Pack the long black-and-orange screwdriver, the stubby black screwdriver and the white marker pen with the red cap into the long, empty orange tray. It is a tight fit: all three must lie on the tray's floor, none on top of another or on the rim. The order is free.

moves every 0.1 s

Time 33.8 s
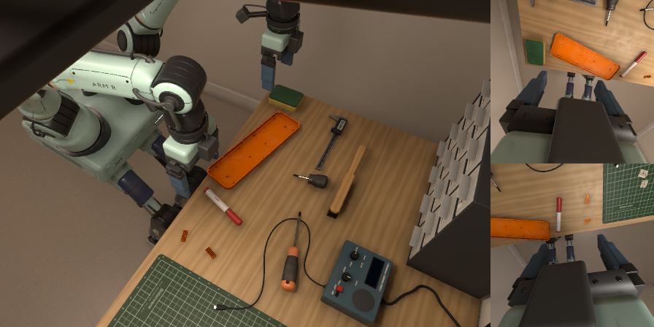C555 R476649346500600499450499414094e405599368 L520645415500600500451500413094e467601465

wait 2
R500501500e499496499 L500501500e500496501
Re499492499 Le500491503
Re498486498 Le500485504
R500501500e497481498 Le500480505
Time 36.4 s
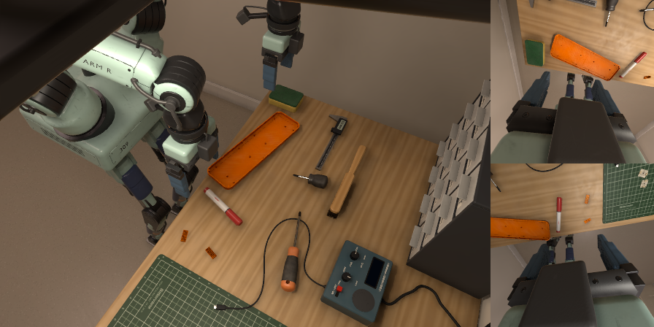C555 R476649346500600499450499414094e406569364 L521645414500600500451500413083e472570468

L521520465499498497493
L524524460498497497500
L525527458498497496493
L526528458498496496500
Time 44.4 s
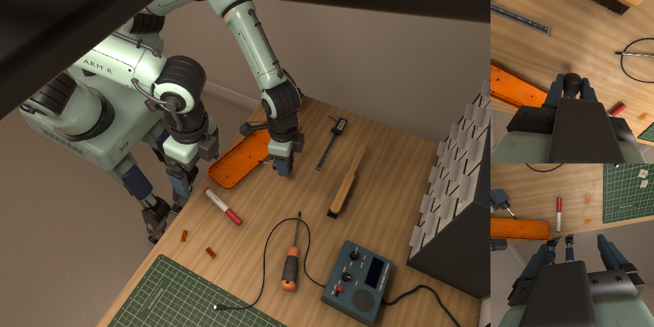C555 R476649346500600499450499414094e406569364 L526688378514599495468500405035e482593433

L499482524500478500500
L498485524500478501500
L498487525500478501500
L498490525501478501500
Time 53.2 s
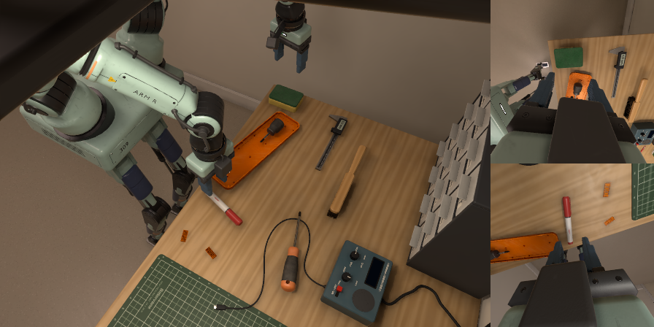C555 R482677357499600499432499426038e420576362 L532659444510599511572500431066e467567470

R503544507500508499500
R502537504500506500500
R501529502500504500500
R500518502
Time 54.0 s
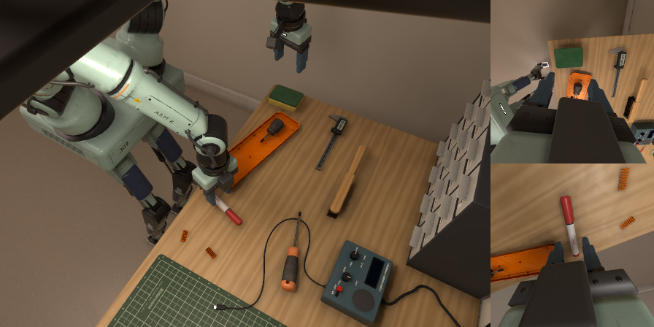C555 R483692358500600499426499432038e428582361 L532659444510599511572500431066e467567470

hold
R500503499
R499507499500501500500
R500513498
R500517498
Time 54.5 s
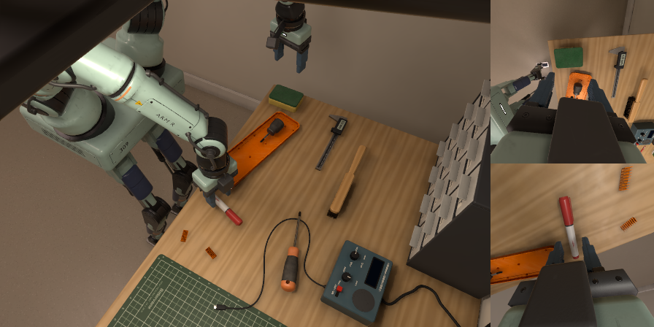C555 R483694358500600499426499433038e429582361 L532659444510599511572500431066e467567470

R500519498
R500518499
R500515500
R500511500
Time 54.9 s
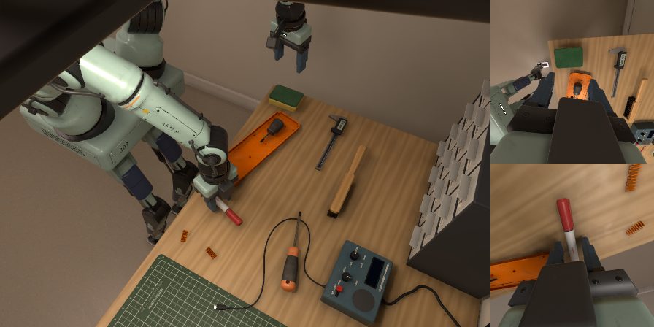C555 R483699358500600499426499433038e432585360 L532659444510599511572500431066e467567470

R500507500
hold
hold
hold
hold
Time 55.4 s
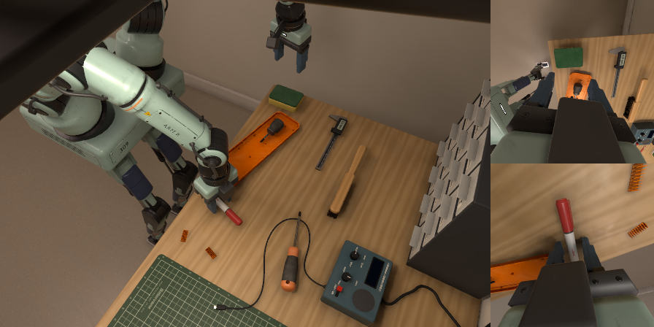C555 R483701358500600499426499433038e433586360 L532659444510599511572500431066e467567470

R500500500500500500496
hold
R500500500500500500496
hold
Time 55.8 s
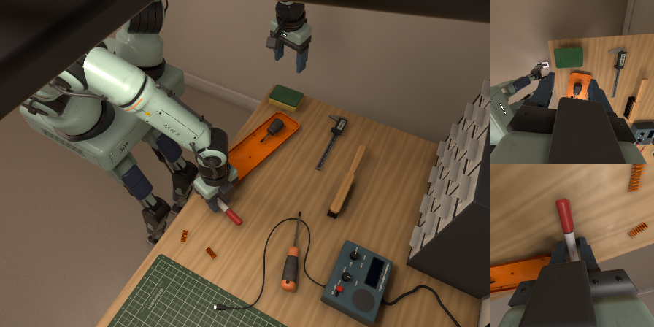C555 R483701358500600499426499433030e433586360 L532659444510599511572500431066e467567470

R500500500500500500496
hold
R500500500500500500496
hold
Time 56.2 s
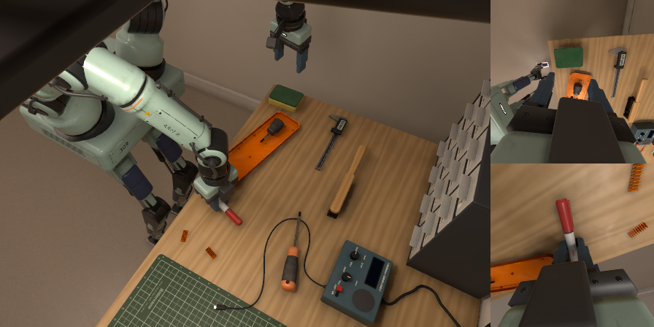C555 R483701358500600499426499433022e433586360 L532659444510599511572500431066e467567470

R500500500500500500496
hold
R500500500500500500496
hold
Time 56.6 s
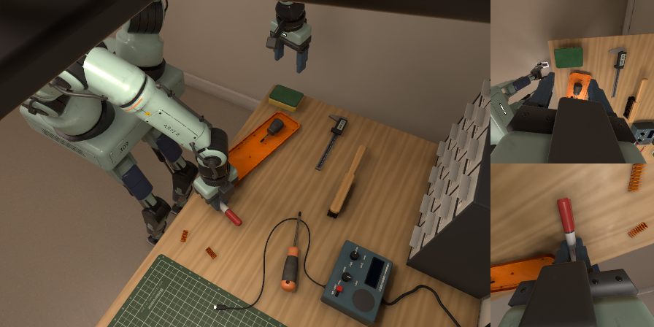C555 R483701358500600499426499433016e433586360 L532659444510599511572500431066e467567470

R500500500500500500496
hold
R500500500500500500496
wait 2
R500492501
R501484502
R502475506500495500500
R503472510500490500500
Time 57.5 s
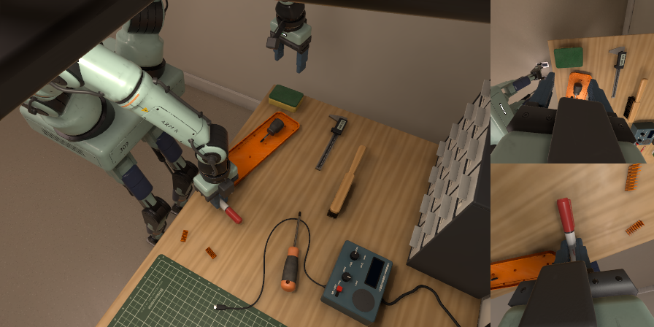C555 R483698358500600499426499433016e431584361 L532659444510599511572500431066e467567470

R504474514500484500500
R504478516500481500500
R504483516500479500500
R504487517500478500500
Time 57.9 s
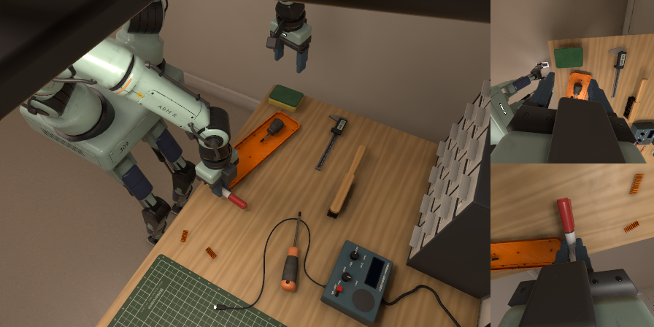C555 R484690363500600499439499420016e428581362 L532659444510599511572500431066e468567470

R504490517500477500500
R505491518500477500500
R505492517500477500500
R505493517500477500500
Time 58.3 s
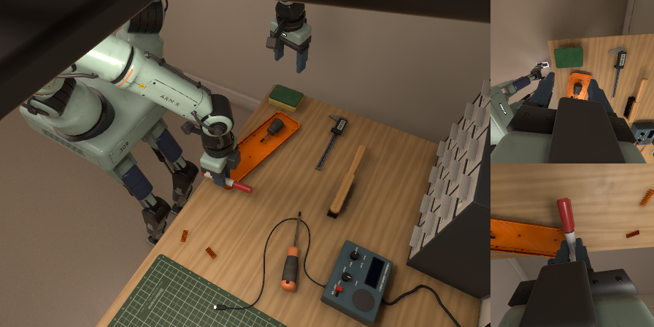C555 R485687368500600499460499408016e428580363 L532659444510599511572500431066e467567470

R505494517500477500500
R505495517500477500500
R505496517500477500500
R505497517500477500500
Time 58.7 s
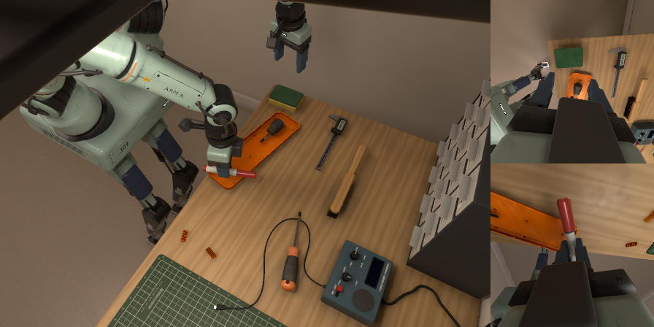C555 R487685373500600499484499401016e429580364 L532659444510599511572500431066e467567470

R504498516500477500500
R504499516500477500500
R504500516500477500500
R504500517500477500500
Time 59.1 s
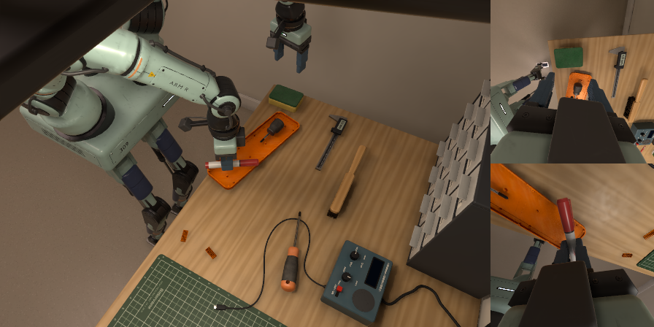C555 R488685378500600499508499400016e430581365 L532659444510599511572500431066e467567470

R505500517500477500500
R505501517500477500500
R506502517500478500500
R506503517500478500500
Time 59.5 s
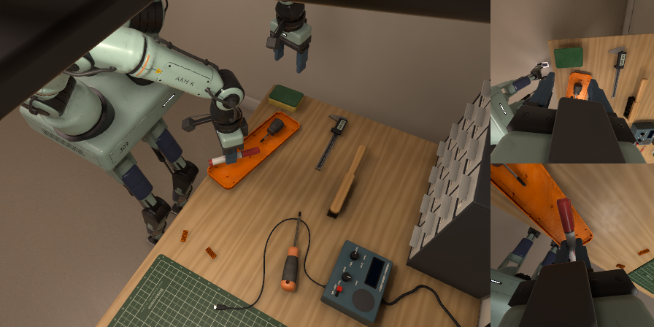C555 R490685383501600499532499405016e432582365 L532659444510599511572500431066e467567470

R506504519500477500500e510508500
R505505519500477500500
R505507520500477500500
R506509520500478500500
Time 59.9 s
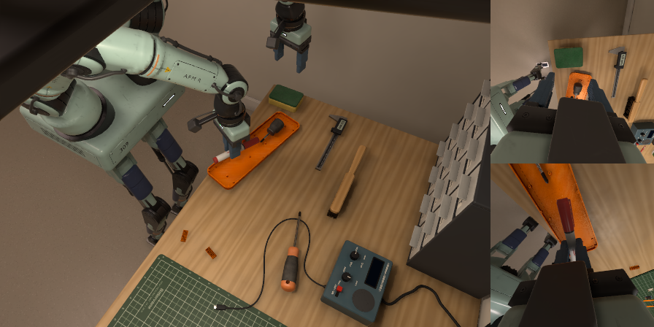C555 R492687389500600499554499416016e435584366 L532659444510599511572500431066e468567470

R506513520500479500500
R505516519500482500500
R504518515
R503518511500493500500
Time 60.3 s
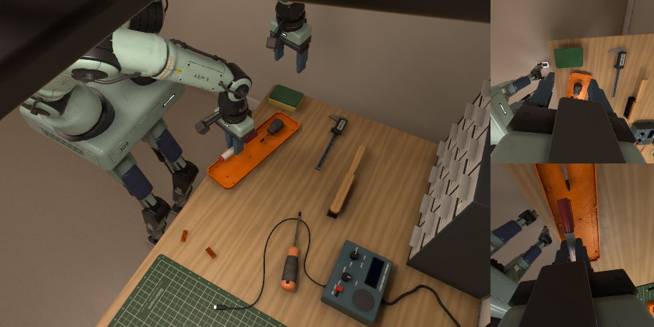C555 R493691394500600499569499428016e440588367 L532659444510599511572500431066e467567470

R502513506
R501508503
hold
hold
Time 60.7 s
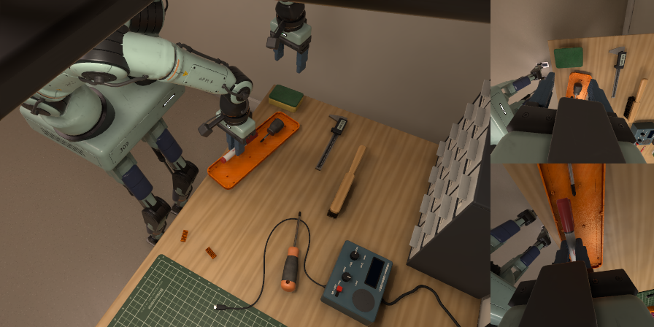C555 R494694396500600499571499430016e442589368 L532659444510599511572500431066e468567470

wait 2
R500501500
R500504499
R500506499
R500508499
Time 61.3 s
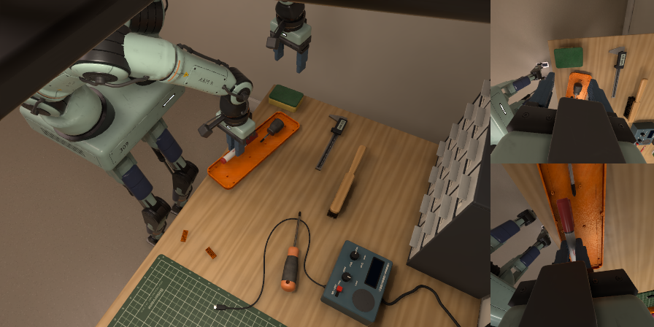C555 R494695396500600499571499430016e442590368 L532659444510599511572500431066e468567470

R500508500
R500507501
R500507501
R500506500
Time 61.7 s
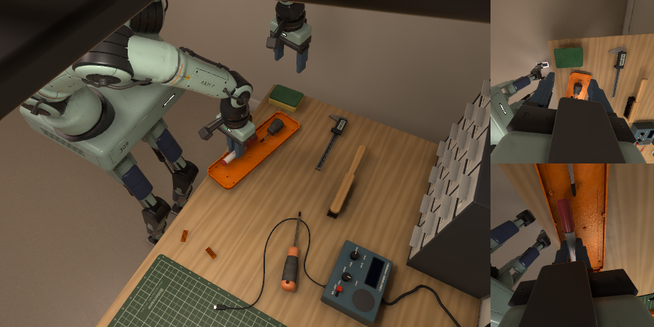C555 R494697396501600499571499430016e443591368 L532659444510599511572500431066e468567470

R500505500
R500504500
R500503500
R500503500
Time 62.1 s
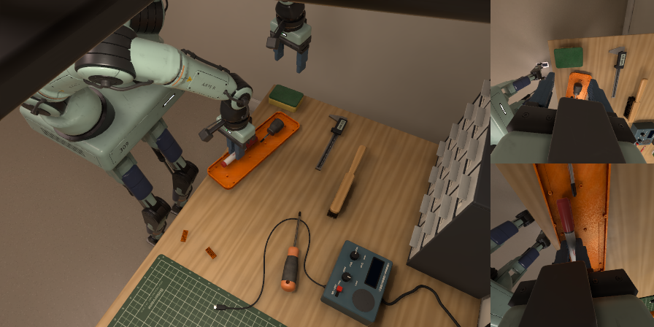C555 R494699396500600499571499430016e444592368 L532659444510599511572500431066e468567470

hold
R500502500
R499502500
R499503499
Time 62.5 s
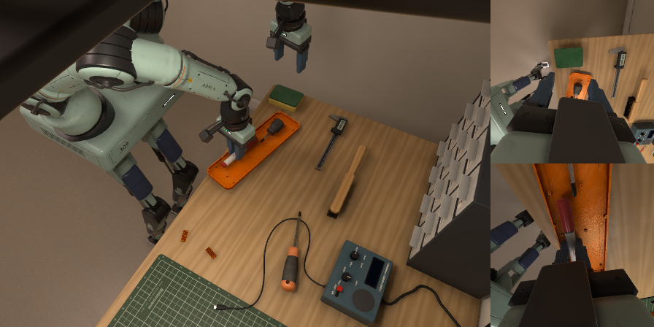C555 R494700396501600499571499430016e444592368 L532659444510599511572500431066e468567470

hold
R500500500
hold
hold
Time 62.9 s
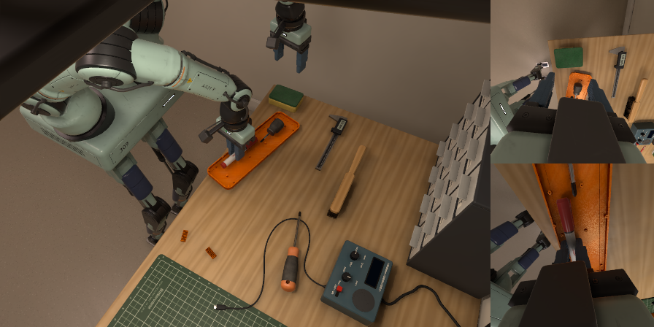C555 R494700396501600500571499430016e444592368 L532659444510599511572500431066e468567470

hold
hold
hold
R500500500500500500515
R500500499500500500506
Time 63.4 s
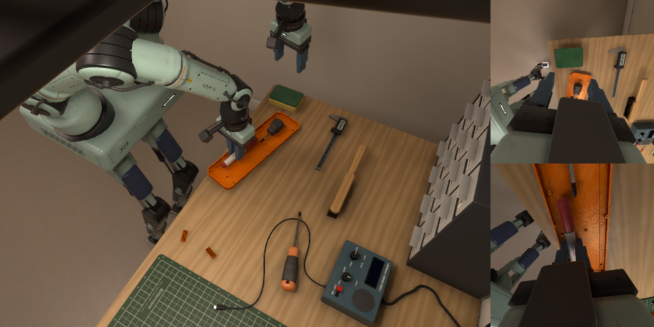C555 R494700396501600499571499430028e444592368 L532659444510599511572500431066e468567470

hold
hold
R500500500
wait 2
R500498500
R500495500
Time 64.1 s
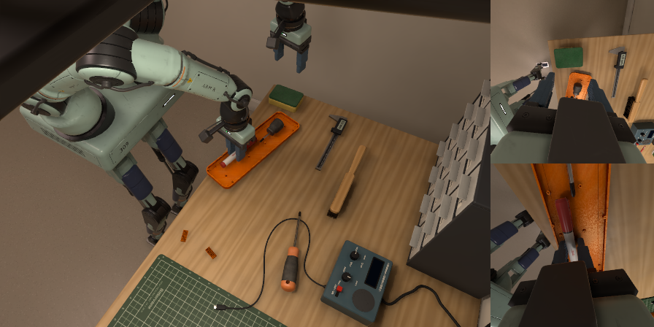C555 R494700396501600499571499430022e444592368 L532659444510599511572500431066e468567470

R500491500
R500487501
R500482501
R500478500
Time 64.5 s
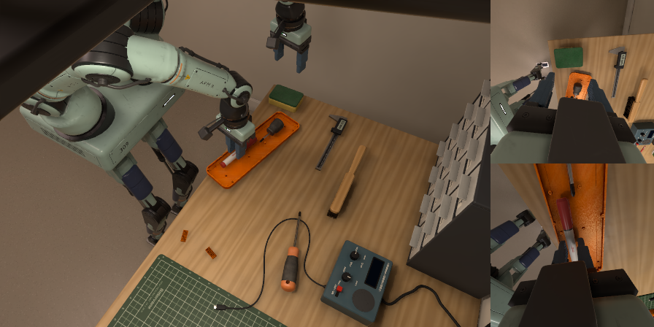C555 R494696396501600499571499430022e443590368 L532659444510599511572500431066e468567470

R500480499
R500486499
hold
hold
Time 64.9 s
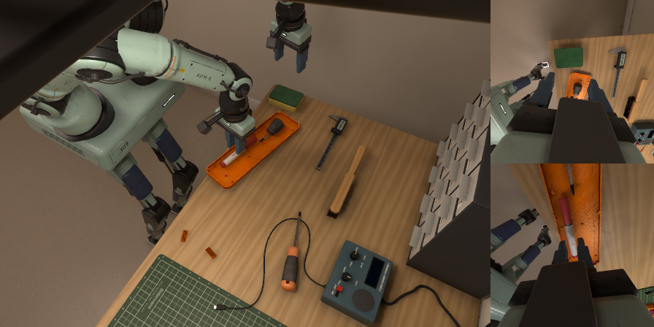C555 R494691396501600499571499430022e440588368 L532659444510599511572500431066e468567470

hold
hold
R502494494500499499500
R505488485500498499500
R509481472499496498500
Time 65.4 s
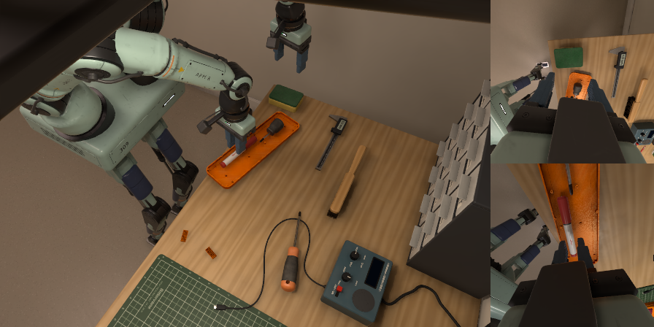C555 R494690394501600499572499430022e439587367 L532659444510599511572500431066e468567469

R513479460499494497505
R516480450498492497500
R518484445498491496505
R518487443497490496500
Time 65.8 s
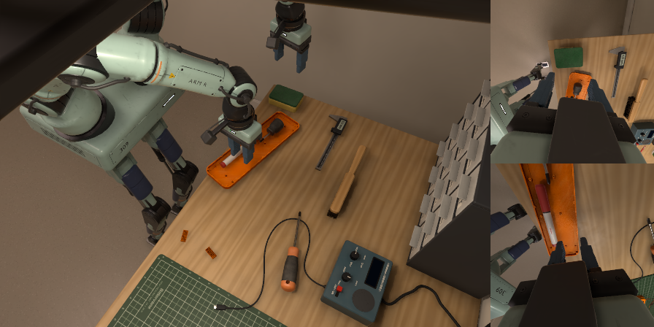C555 R498684381504600498576496436032e435587362 L532659444510599511572500431066e468567470

R518490442497489495505
R518492442497489495500
R519494441497489495505
R519495441497488495500
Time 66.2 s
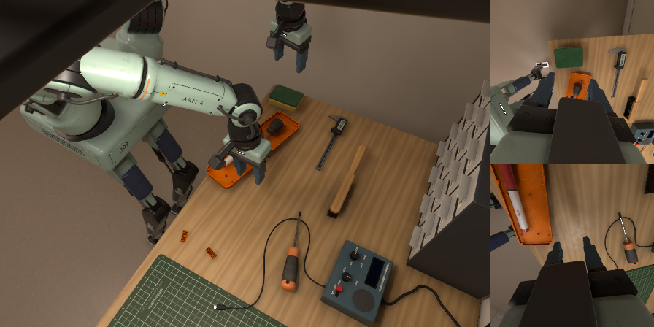C555 R504681363510599496583490445042e432589356 L532659444510599511572500431066e468567470

R520496442497488494505
R520497442497488494500
R521499443497488494500
R521502443497488495500
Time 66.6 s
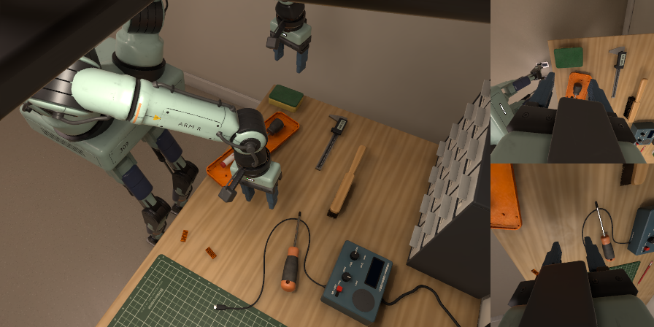C555 R509680346516599495589484456047e431593351 L532659444510599511572500431066e468567470

R521505443497489495500
R521508444497490495500
R521510445497490495504
R520514449498491495500
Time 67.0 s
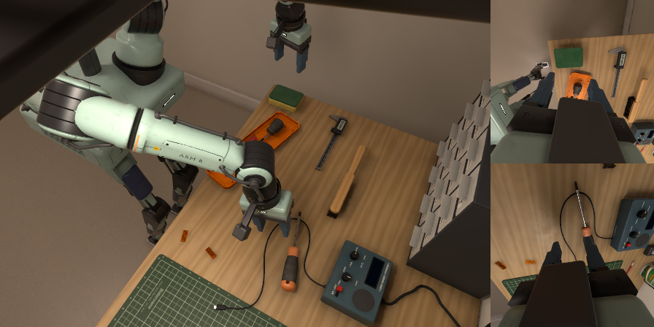C555 R516682329521598494592478467051e434602346 L532659444510599511572500431066e467567470

R519517455498493496500
R516520466498494497497
R512520477
R507515487
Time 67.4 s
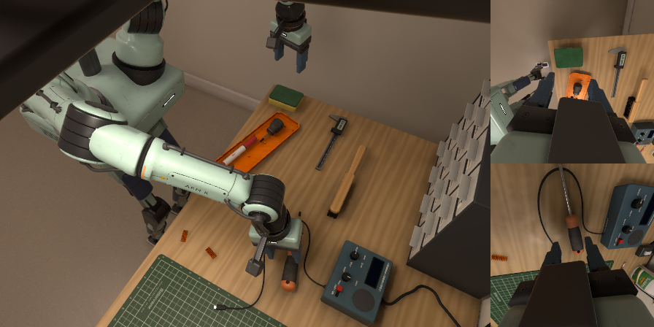C555 R521687317525597494593475475048e437613343 L532659444510599511572500431066e467567470

R504508494499499499500
hold
hold
hold
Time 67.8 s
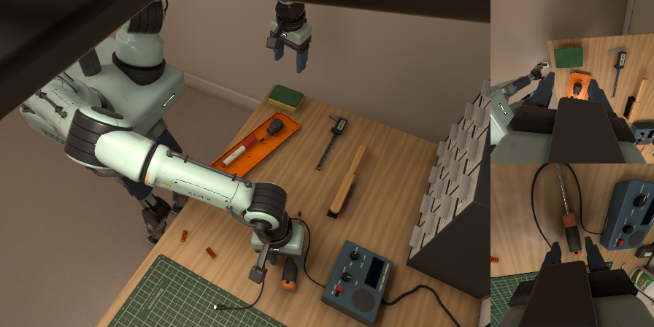C555 R522689315525596494593474476048e438615343 L532659444510599511572500431066e468567470

R500500500
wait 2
R501502499
R502505499500500500503
R504510498
R505514499500500500497
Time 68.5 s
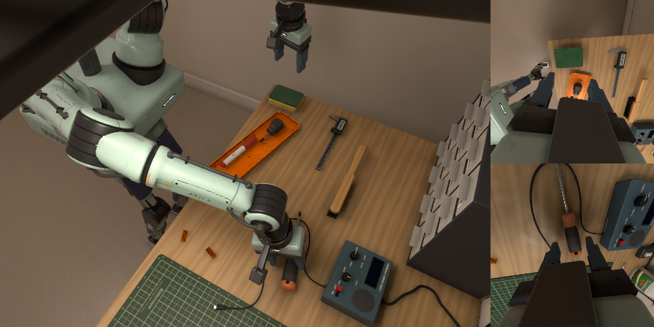C555 R522690315526596494593474476051e439616343 L532659444510599511572500431066e468567470

R505517499
R505518499
R505517499
R504516499500501500497
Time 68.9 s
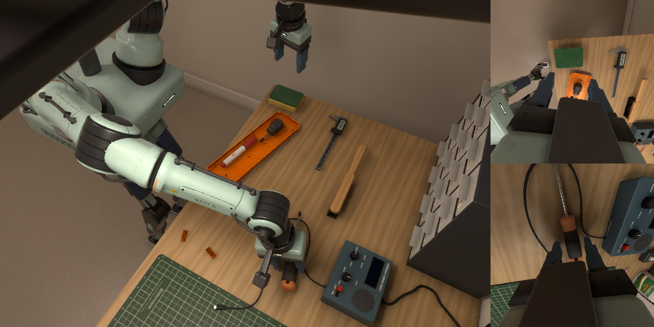C555 R523695314525597494593474476045e441620343 L532659444510599511572500431066e468567470

R504513499500501500507
R503510499
R502506499
hold
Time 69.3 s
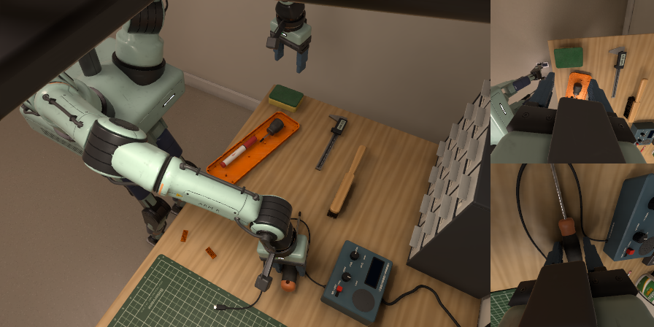C555 R525699314525597494593474475042e443623344 L532659444510599511572500431066e468567470

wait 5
R500500500500500500492
hold
hold
hold
hold
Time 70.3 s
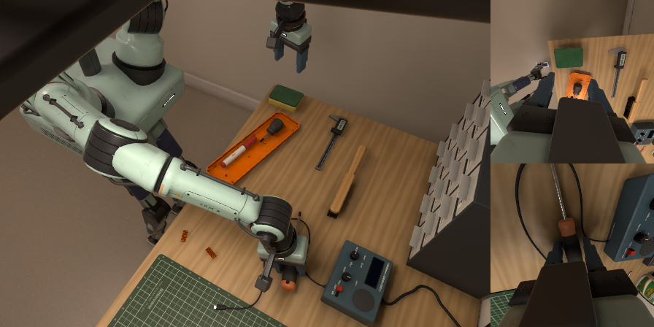C555 R525699314525596493593474475042e443623344 L532659444510599511572500431066e468567470

hold
R500500500500500500492
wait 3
R500500500500500500492
hold
hold
R499493502
